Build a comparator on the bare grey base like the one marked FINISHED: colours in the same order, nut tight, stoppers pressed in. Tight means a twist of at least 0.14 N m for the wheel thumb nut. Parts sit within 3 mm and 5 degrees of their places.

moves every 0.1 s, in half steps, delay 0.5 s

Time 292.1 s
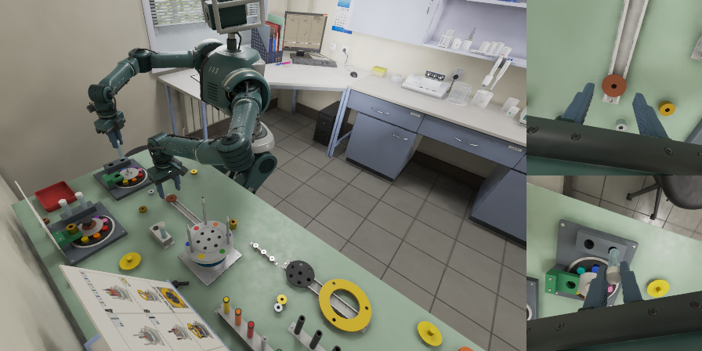C540 R363657474500600500519500598018e373595548 L426676428500600500434500425056e490601393

L497510501
R498502499 L499510502
R500504500499500502500 L500512500
R500504500 L500512500
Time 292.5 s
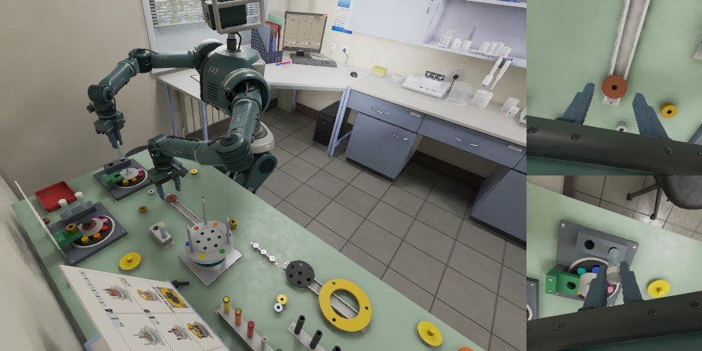C540 R363658473500600500519500598018e373595547 L426678428500600500434500425056e489602393

R500504500 L502512501
R500504500 L500510500
R500506500 L500510500500502500477
R500508500
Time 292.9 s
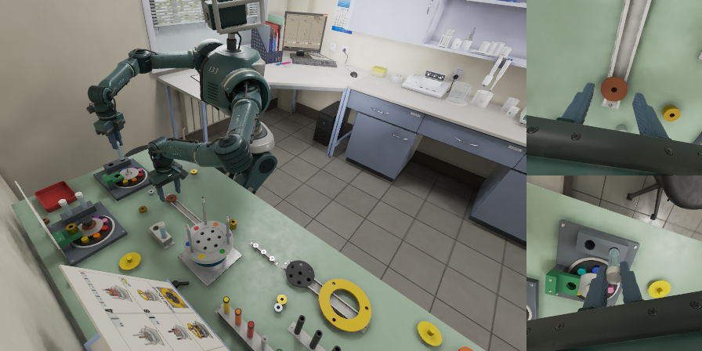C540 R363658473500600500519500598018e373596547 L426680428500600500434500425056e488603393

R500510500 L500504500
R500512500
R500512500
R500512500
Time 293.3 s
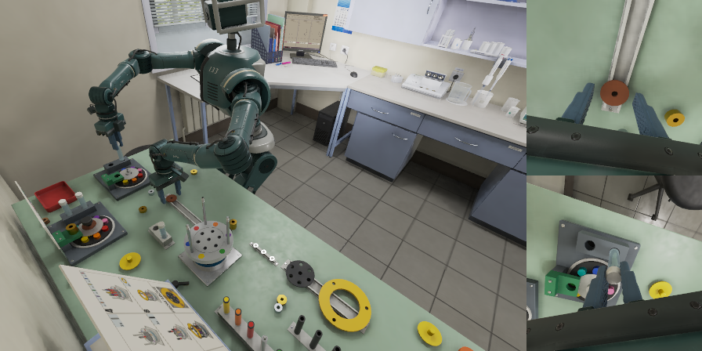C540 R363659473500600500519500598018e373596547 L426682428500600500434500425056e488604393

R500510500 L500502500500498500493
R500510500 L500502500500498500504
R500512500
R500512500
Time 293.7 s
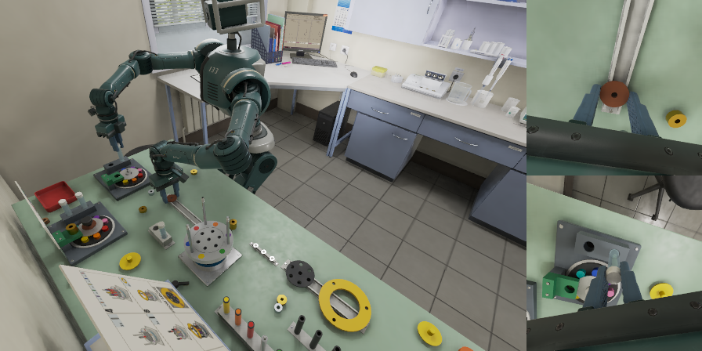C540 R363661473500600500519500598018e373597547 L426683428500600500434500425039e487604393

R500510500
hold
hold
R500500500500500500514
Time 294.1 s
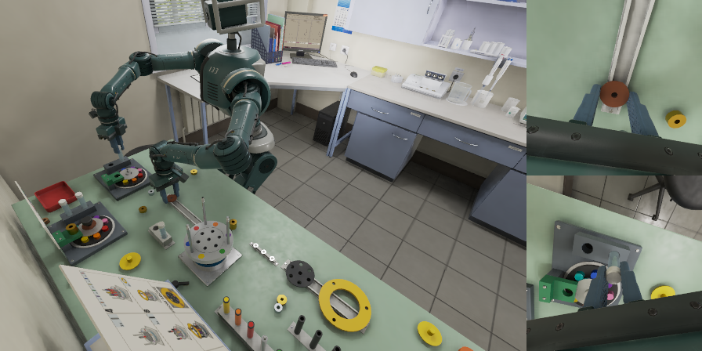C540 R363664473500600500519500598018e373598547 L426683428500600500434500425039e487604393

R500496500500500500511 L500500500
R500472500 L500488500
R503446502500500500517 L497472501498504499500
R516444513 L482456510498514499500
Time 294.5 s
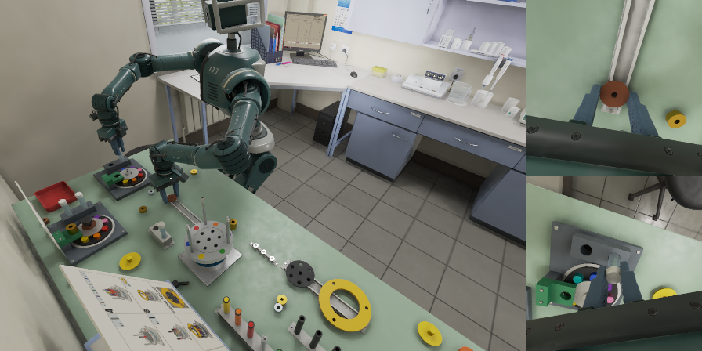C540 R363666473500600500519500598018e373599547 L426683428500600500434500425039e487604393

R531460525501498498500 L461446520500524500500e463480502
R557482540 L436452532500540500500e432482508
R582502549500496500500 L417464543500556500500e407486518
R602520545500494500500 L406472548500562500500
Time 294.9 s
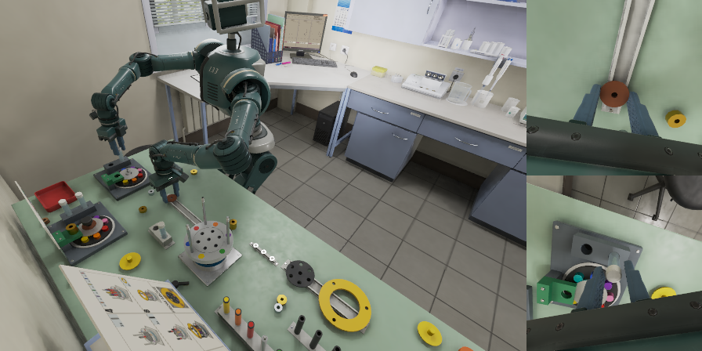C540 R363663473500600500519500598029e373598547 L426682428500600500434500425039e488604393

R614532534501494498500 L402476551499564502500
R619544519501496498500 L402478551499566502500
R616548502501496498483 L403482549499564502500
R605548490501494498500 L412498543500560500500
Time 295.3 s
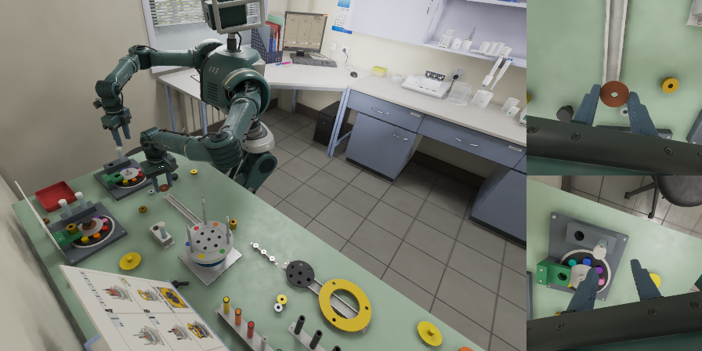C540 R370655479500600500518500598046e371593553 L417672432500600500421500439039e479600394

R590544480501496498503 L423514538500552500500
R563534481500498500500 L444520528499538502500
R538522486498498499500e513508470 L466518516499524502500e475504524
R520510492 L486510507
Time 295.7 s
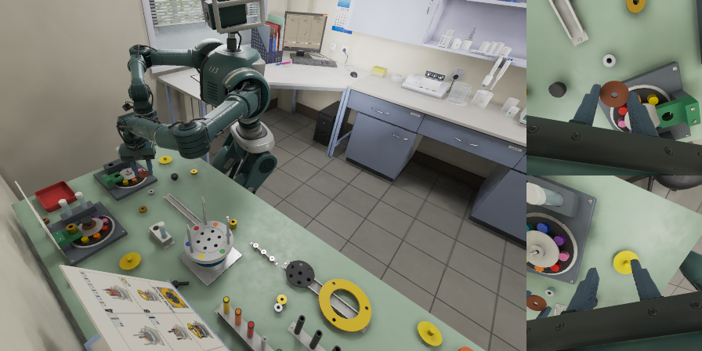C540 R395661486499600500515500599046e371595556 L396666444500600500401500484039e457599402

L496502502501502503500
R500500500
L501502498500500500500
hold
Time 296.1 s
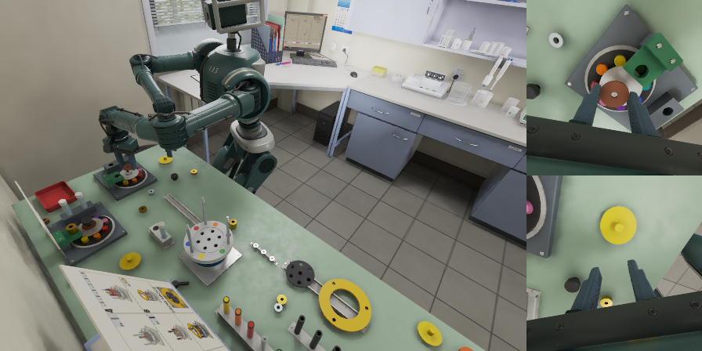C540 R414671482499600500512500599043e375601544 L379668452501600500403501523039e441601413

L502504501
L503508502
L503510502
L501510498
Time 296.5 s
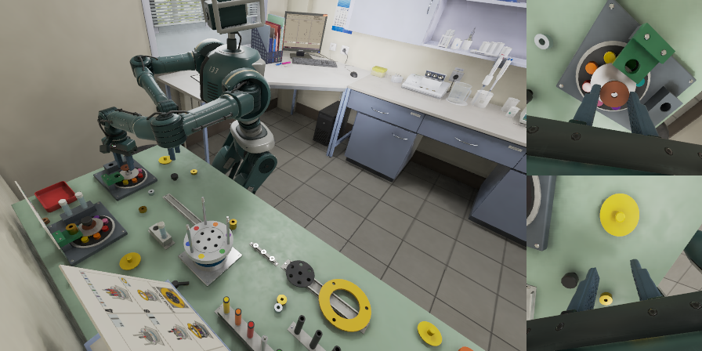C540 R416672481500600500511500599046e375601542 L378669454499600500404499528039e440601414

L501510498
L500512500
L500514500
L500512500
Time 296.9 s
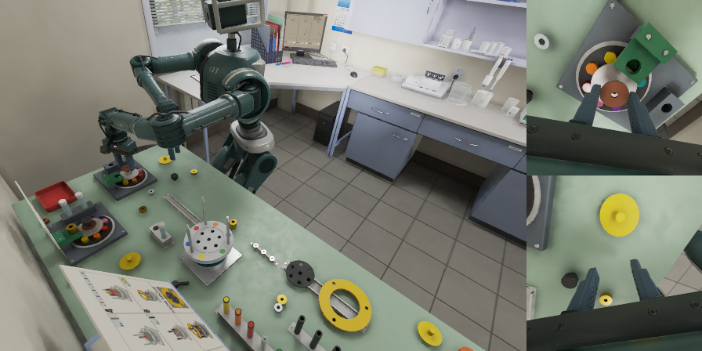C540 R416672482500600500511500599046e375601542 L378670454500600500404500528039e440601414

L500510500
L500510500
L500500500
hold
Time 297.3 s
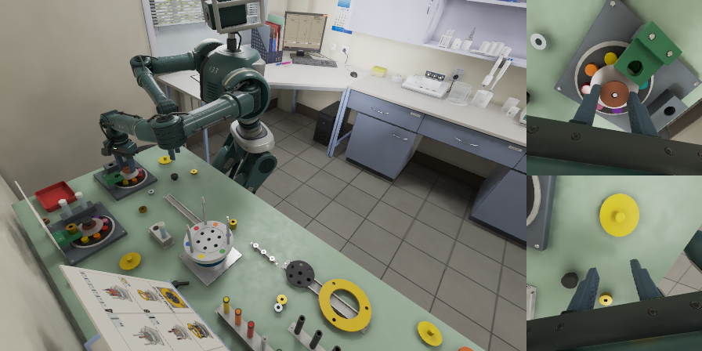C540 R416672482500600500511500599046e375601543 L378672454500600500404500528039e440602414

hold
hold
hold
hold
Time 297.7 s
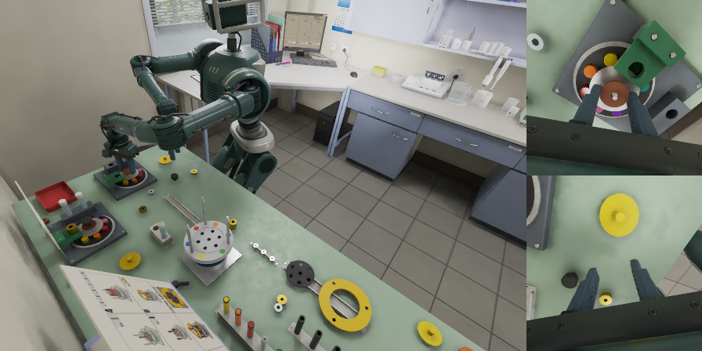C540 R416672482500600500511500599046e375601543 L378674454499600500404500528039e440603414

hold
L502502501
hold
L501502498501500498500
L499502497
hold
L498502499
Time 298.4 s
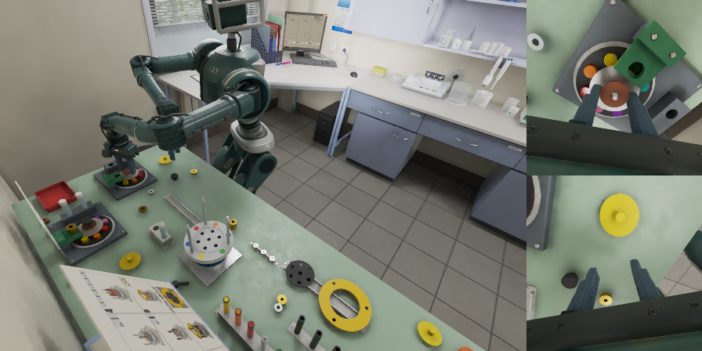C540 R416672482500600500511500599046e375601543 L378674454500600500404500528039e440603414

L502504501
L504502501
L503504499
hold
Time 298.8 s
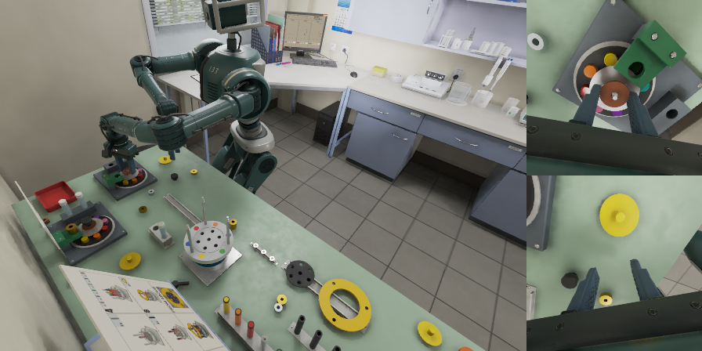C540 R416672482500600500511500599046e375601543 L378674454500600501404500528039e440603414

L501506498
L501508498
hold
L501508498498500499500
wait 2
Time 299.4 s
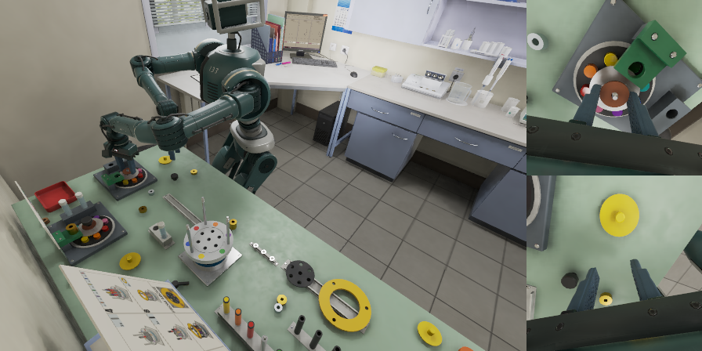C540 R416672482500600500511500599046e375601543 L378674454500600500404500528039e440603414

L500504500
L499502502
L501502498
L502502497
hold
L499502497
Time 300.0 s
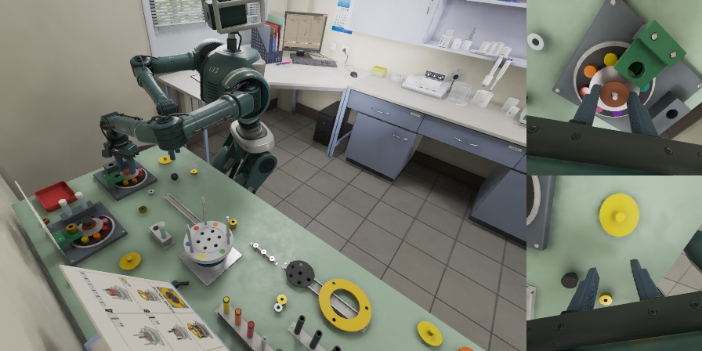C540 R416672482500600500511500599046e375601543 L378674454500600500404500528039e440603414

L501502498
L504502501
hold
L503500499
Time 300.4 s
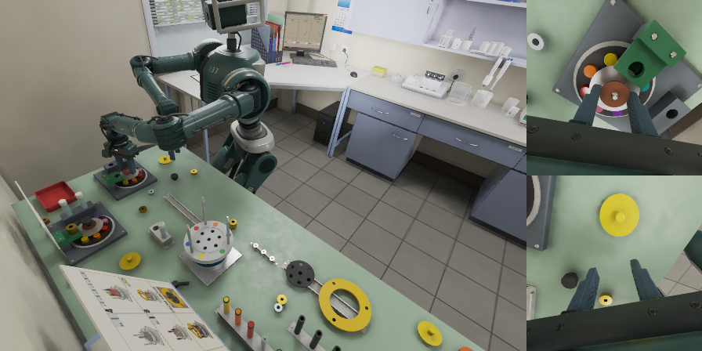C540 R416672482500600500511500599046e375601543 L378674454500600500404500528039e440603414

L503502499
L503506499
hold
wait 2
L500500500500500500500
